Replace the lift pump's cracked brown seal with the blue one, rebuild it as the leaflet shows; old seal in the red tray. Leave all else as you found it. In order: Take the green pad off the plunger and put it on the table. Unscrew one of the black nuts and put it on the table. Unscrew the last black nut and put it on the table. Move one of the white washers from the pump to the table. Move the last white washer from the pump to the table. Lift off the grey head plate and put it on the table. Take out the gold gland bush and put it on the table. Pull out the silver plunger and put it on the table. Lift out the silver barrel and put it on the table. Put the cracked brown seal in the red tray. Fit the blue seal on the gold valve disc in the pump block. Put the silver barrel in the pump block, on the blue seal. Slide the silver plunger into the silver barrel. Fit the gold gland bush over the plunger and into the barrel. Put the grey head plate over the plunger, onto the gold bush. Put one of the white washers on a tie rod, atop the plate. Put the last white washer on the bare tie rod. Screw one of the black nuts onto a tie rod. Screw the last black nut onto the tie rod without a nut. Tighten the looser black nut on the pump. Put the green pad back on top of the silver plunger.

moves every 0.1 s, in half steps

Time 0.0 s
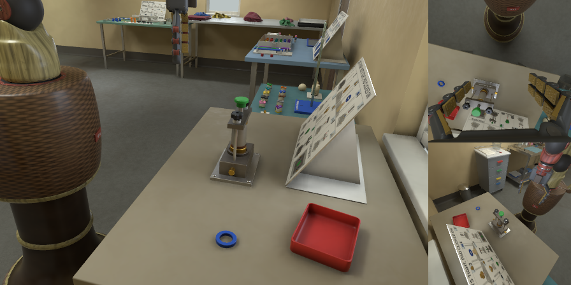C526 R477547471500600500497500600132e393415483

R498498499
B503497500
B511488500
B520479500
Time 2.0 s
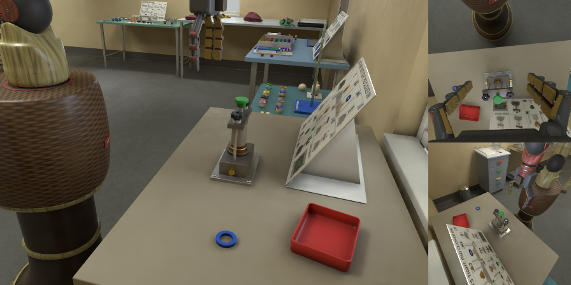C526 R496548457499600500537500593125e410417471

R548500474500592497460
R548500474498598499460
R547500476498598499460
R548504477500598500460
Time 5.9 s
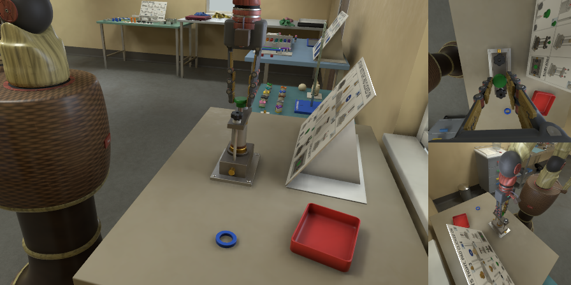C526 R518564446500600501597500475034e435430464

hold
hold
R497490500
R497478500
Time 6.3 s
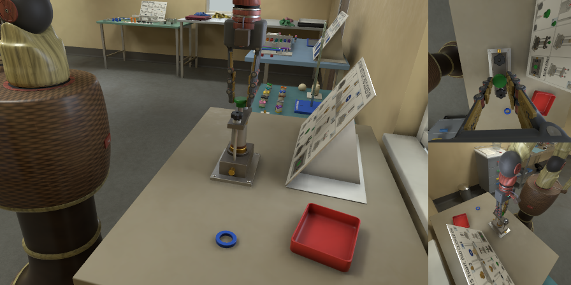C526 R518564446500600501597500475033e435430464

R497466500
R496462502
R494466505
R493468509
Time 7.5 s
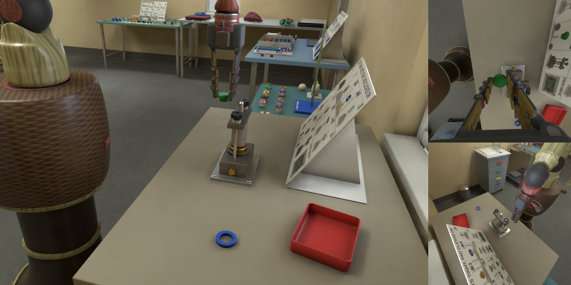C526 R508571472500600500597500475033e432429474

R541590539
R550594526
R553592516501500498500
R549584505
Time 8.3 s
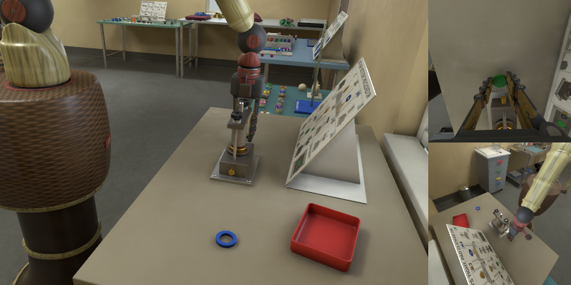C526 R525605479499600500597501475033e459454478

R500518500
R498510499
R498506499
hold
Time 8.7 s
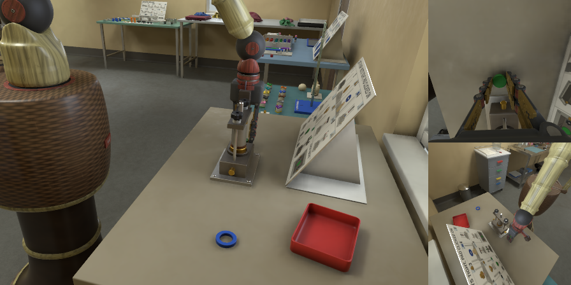C526 R525609479500600500597500475033e460456478

hold
hold
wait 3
R498496496
hold
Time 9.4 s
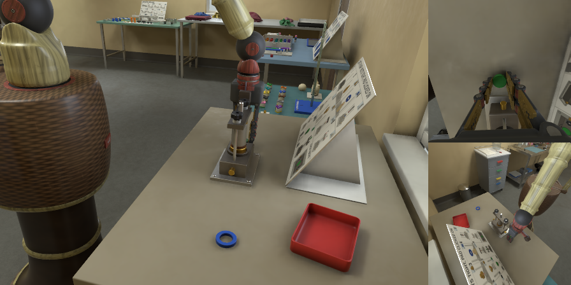C526 R525609479500600500597500475033e460456478

hold
hold
R498498499500500500519
hold
hold
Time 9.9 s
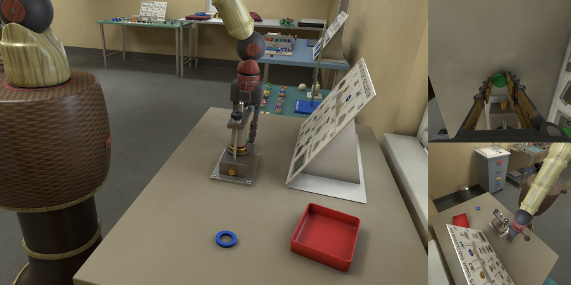C526 R525609479500600500597500475033e460456478

hold
R498496499
hold
hold
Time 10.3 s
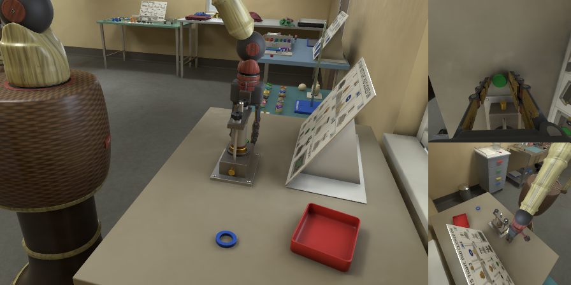C526 R525609479500600500597500475052e460456478

hold
R498488499
R497474498
R500460497500502500500
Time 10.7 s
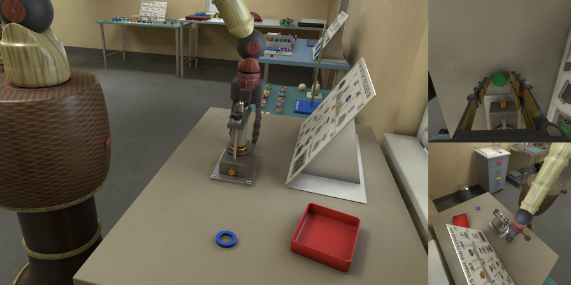C526 R525607479500600500597500475053e459455478

R504456495500508500500
R511444489500520500490
R514424478500536500500
R517404468500552500500
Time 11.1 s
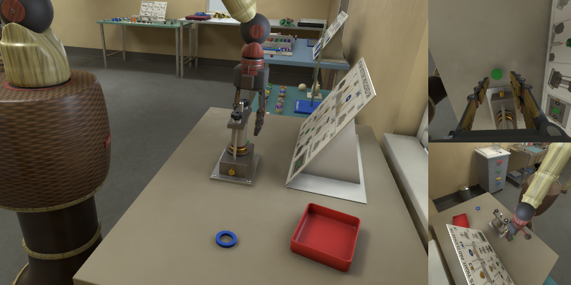C526 R527596477500600500592500461053e455448477

R518392461500562500500
R514390455502568501500
R507394452502570501500
R494406452499566502500
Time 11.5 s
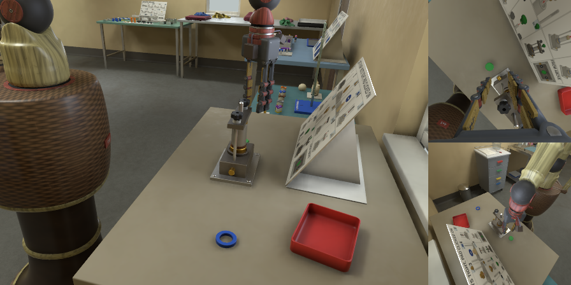C526 R530573468501600501563500423043e447439472

R481422452499556502500
R469446458499544502500
R457472467500532500500
R459496478500522500500
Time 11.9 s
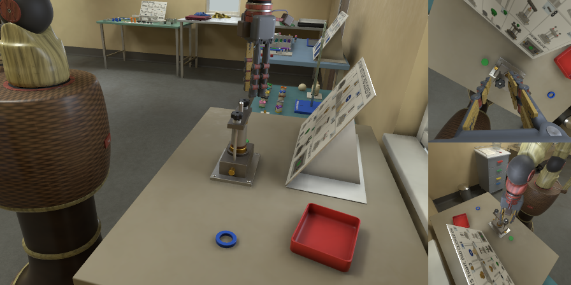C526 R525562459501600501534500406043e438432469

R469512488499514502500
R484518495499508502500
R493518499
R497512500
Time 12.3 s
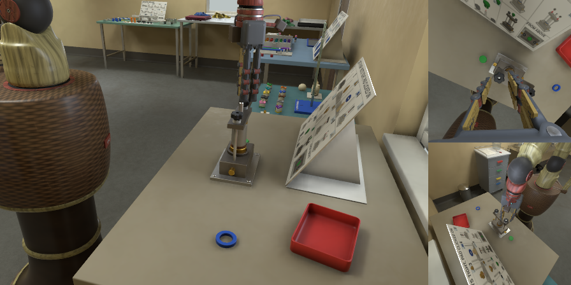C526 R521565458500600500527500404043e437432469

R499506502
R499504502
R498506499
R498506499
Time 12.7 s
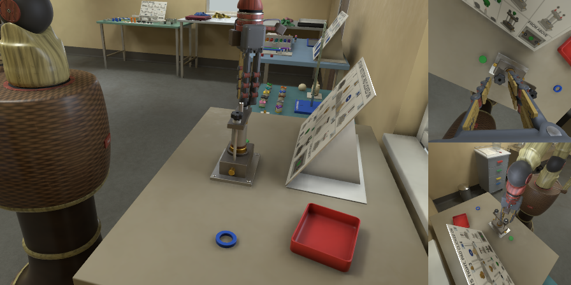C526 R521567458500600500527500404043e438433468

R498502499
R498498499
hold
hold
R499498502
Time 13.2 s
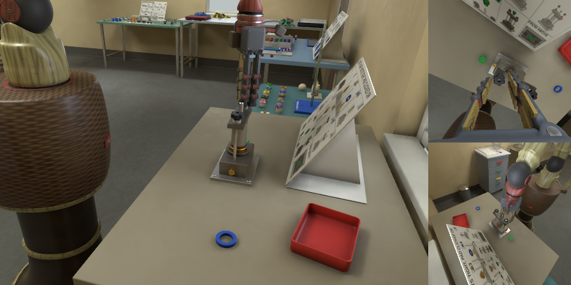C526 R521568458500600500527500404043e439433468

R500500503500500500477
R502498501
hold
hold
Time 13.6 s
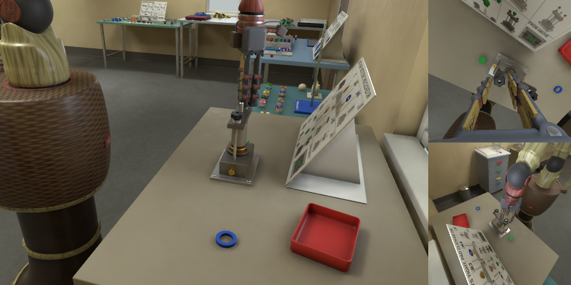C526 R521568458500600500527500404039e439433469

R497498500
hold
hold
hold
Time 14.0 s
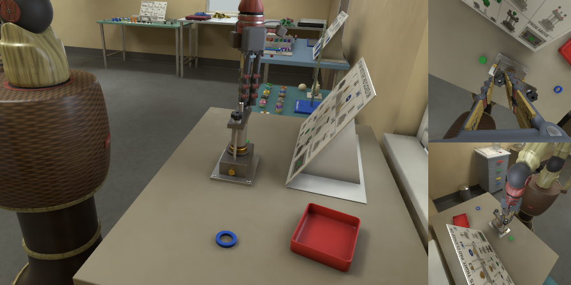C526 R521568458500600500527500404027e439433469

hold
R497498500500498500490
R497498500500490500500
R498498499500450500500
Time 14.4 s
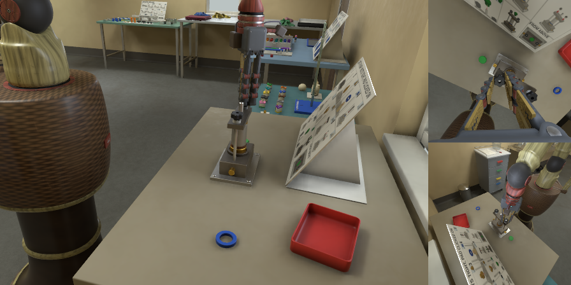C526 R521568458500600500533500405027e439433469

R498498499500404500500
R498498499500380500500
R498498499500376500500
R498498499500376500500
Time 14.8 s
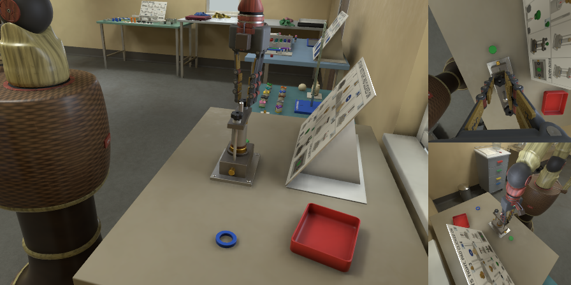C526 R521568458500600500593500462027e439433469

R498498499500376500500
R498498499500376500500
R500498497500378500500
R501498498500378500500
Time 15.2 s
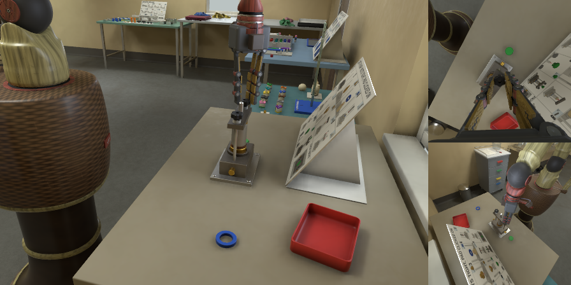C526 R521568459500600500587500549027e439433469

R500498500500376500500
R501500498500376500500
R501500498500378500500
R501500498500378500500
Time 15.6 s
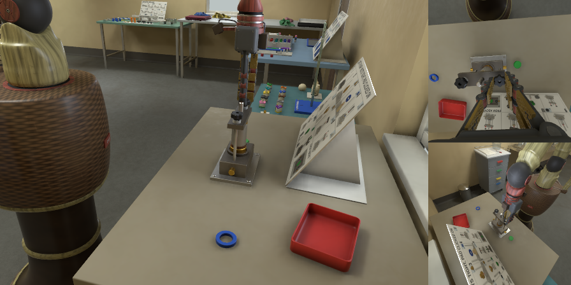C526 R521568459500600500517500599027e439433468

R501500498500376500500
R501500498500376500500
R501500498500378500500
R500500500500378500500
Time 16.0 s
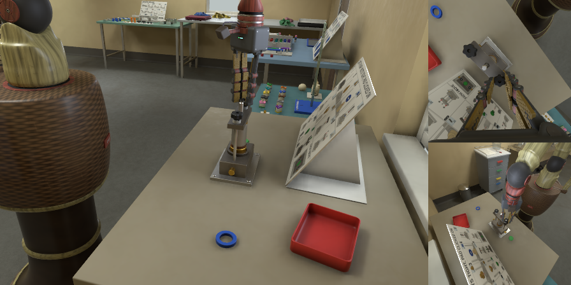C526 R521568459500600500433500575027e439434468

R500500500500378500500
R500500500500376500500
R499500502500376500500
R499498502501378498500
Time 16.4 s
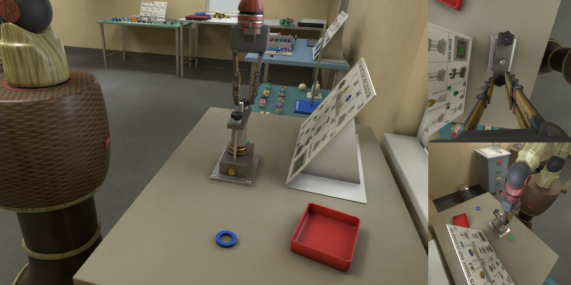C526 R521568458500600500400500494027e439434468

R499498502501378498500
R499498502500376500500
R497498500500380500500
R496498502500394500500
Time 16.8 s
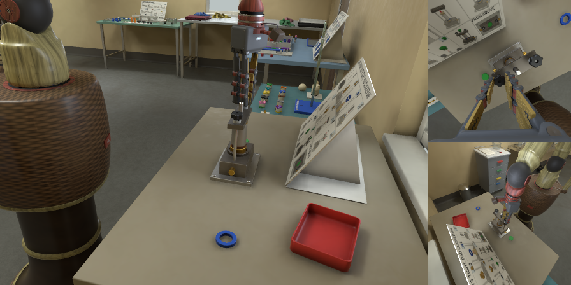C526 R521568458500600500440500420027e439434468

R497498500500414500514
R497498500500450500511
hold
hold
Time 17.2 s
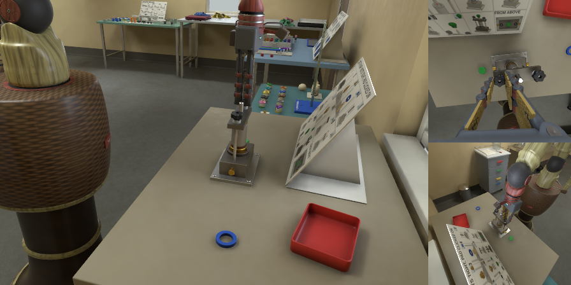C526 R521568458500600500467500406028e439433469

hold
R497498500
hold
hold
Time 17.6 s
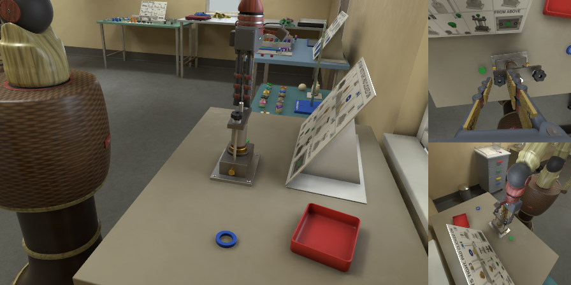C526 R521568458500600500467500406038e439434469

R498496499501508498500
R500498500501548498500
R499498502500594500500
R499498502500618500500
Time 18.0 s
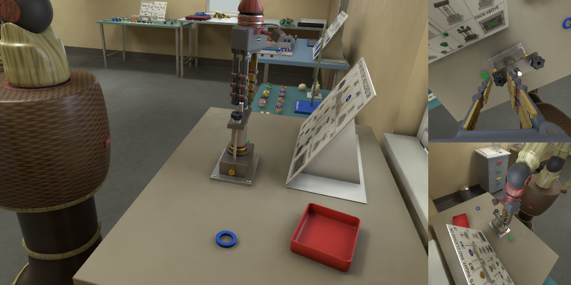C526 R521569458500600500429500430038e439434469

R498496499500622500500
R498496499500624500500
R498496499500624500500
R498496499500622500500
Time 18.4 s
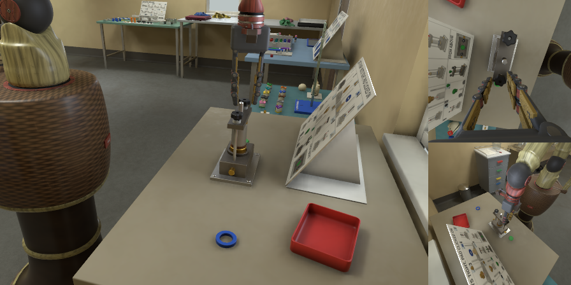C526 R521568459500600500401500512038e439434469

R497496498500622500500
R496496499500622500500
R497496500500622500500
R499496502500624500500
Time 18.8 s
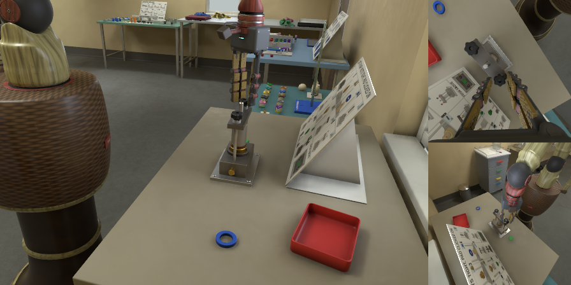C526 R521568459500600500447500585038e439434469

R497496500500624500500
R497496500500622500500
R497496500501622498500
R497498500501622498500
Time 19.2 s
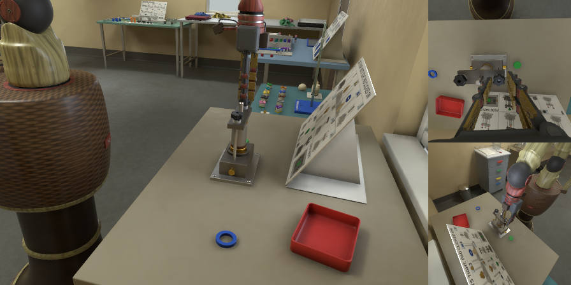C526 R522568459500600500533500594038e439433469

R498498499500622500500
R498498499500622500500
R498498499500624500500
R497496500500624500500
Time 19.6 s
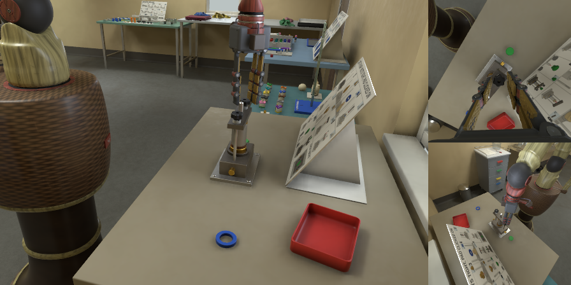C526 R522568458500600500594500533038e439434469

R498496499500622500500
R498496499501622498500
R497498500501620498500
R497498500500608500500
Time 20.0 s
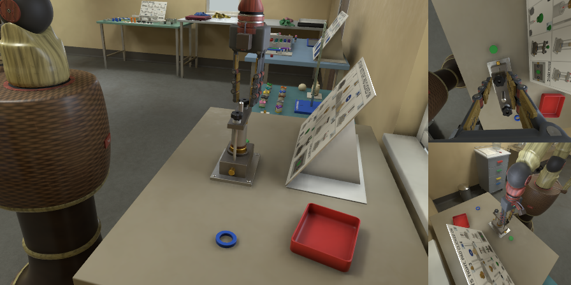C526 R521568458500600500586500448038e439434469

R497498500500588500481
R498496499500552500500
hold
hold
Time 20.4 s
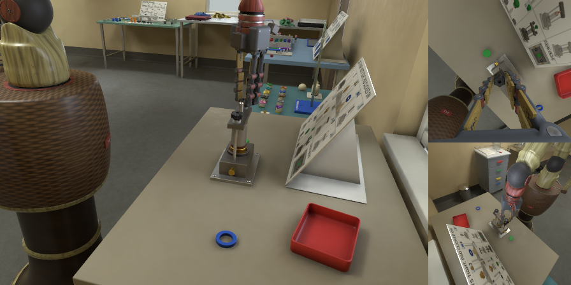C526 R521568458500600500565500424031e439434469

R497498500
hold
hold
hold
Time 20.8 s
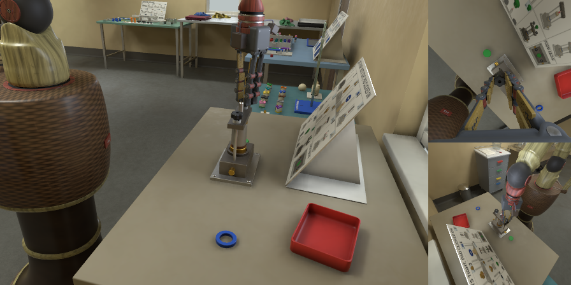C526 R521568458500600500565500424027e439434469

hold
hold
R497498500500450500500
R497496500500400500500
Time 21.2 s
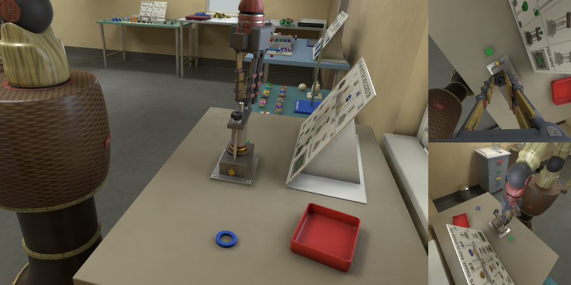C526 R521568458500600500581500442027e439434469

R498496499500378500500
R498496499500378500500
R500496500500378500500
R500496500500378500500
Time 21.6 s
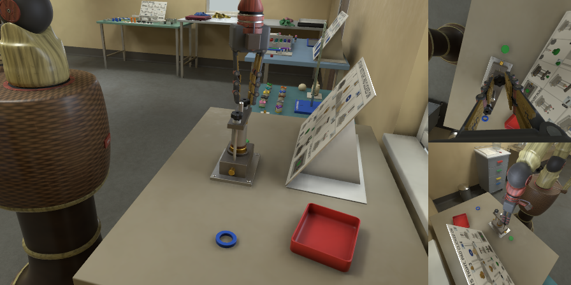C526 R521568459500600500596500527027e439434469

R500496500500378500500
R500496500500376500500
R500496500500376500500
R503496500500378500500
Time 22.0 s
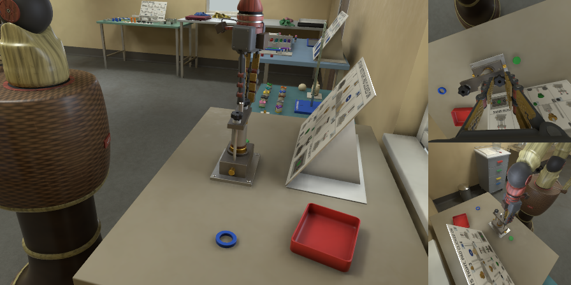C526 R521568459500600500539500592027e438434469

R503496500500378500500
R503496500500378500500
R502496501500376500500
R503498502500376500500
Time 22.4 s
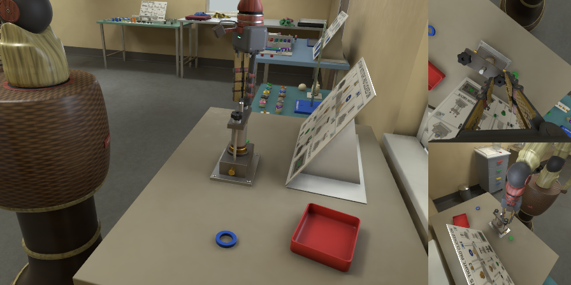C526 R521568459500600500453500588027e439434469

R503498502500378500500
R503498502500378500500
R502498504500376500500
R502498504500376500500
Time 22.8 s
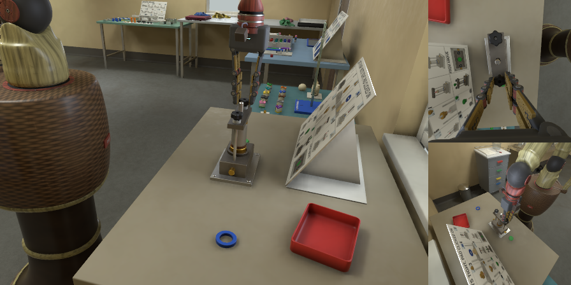C526 R521568458500600500402500518027e439434469

R502498504501378498500
R500498503501378498500
R500498503500376500500
R500498503500380500500
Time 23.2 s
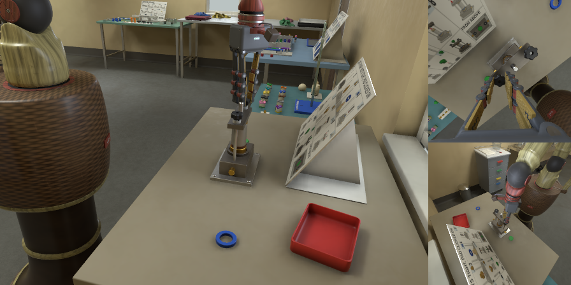C526 R521568458500600500424500434027e439434469

R499498502500394500500
R499498502500412500514
R499498502500448500511
R499498502500480500500
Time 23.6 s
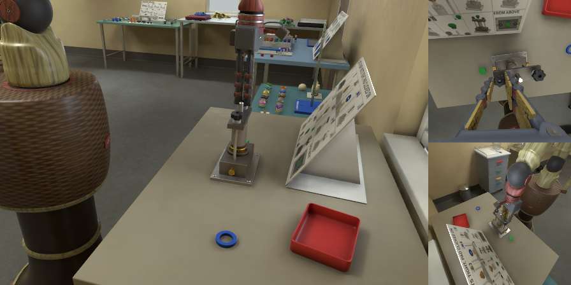C526 R521568458500600500467500406027e439434469

hold
hold
hold
R496496499500510500500
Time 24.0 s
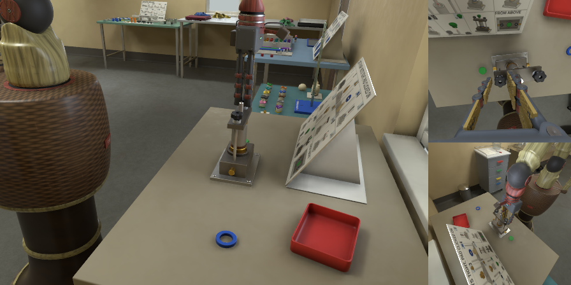C526 R521568458500600500467500406038e439434469

R496496499501550498500
R497498500501594498500
R498498499500618500500
R500496500500622500500
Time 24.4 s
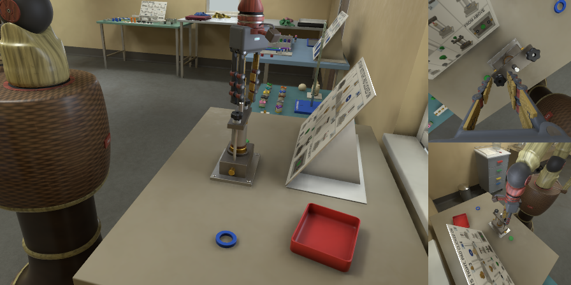C526 R521568458500600500415500447038e439434469

R500496500500624500500
R497496500500624500500
R496496499500622500500
R497496500500622500500
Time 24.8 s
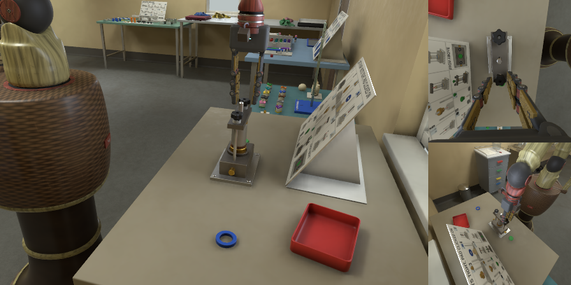C526 R521568459500600500406500533038e438434469

R497498500500622500500
R498498499500622500500
R497496498500624500500
R497496498501624498500
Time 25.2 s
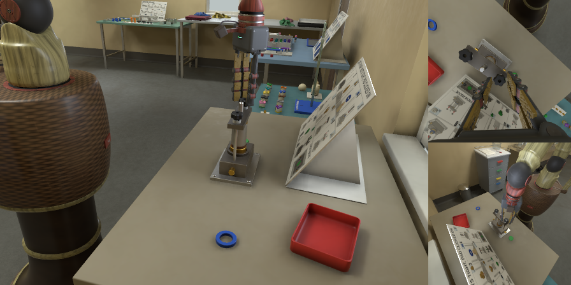C526 R521568459500600499468501595038e439434469

R497496500501622498500
R498498499500622500500
R498496499500622500500
R497498500500622500500
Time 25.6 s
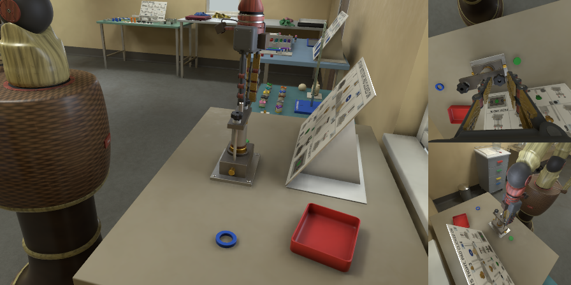C526 R522568459500600500553500585038e438434469

R497496500501624498500
R498496499501624498500
R498496499502622501500
R498498499502622501500
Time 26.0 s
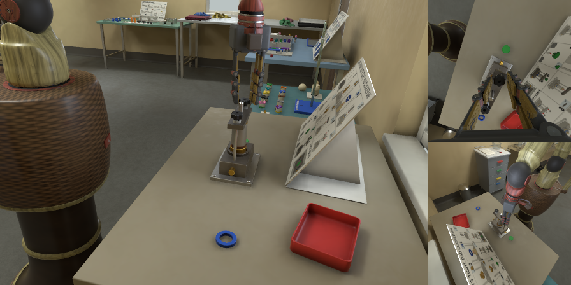C526 R522568458500600500599500511038e438434469

R500498500500622500500
R497496500500620500500
R496496502500608500500
R497496500500588500481
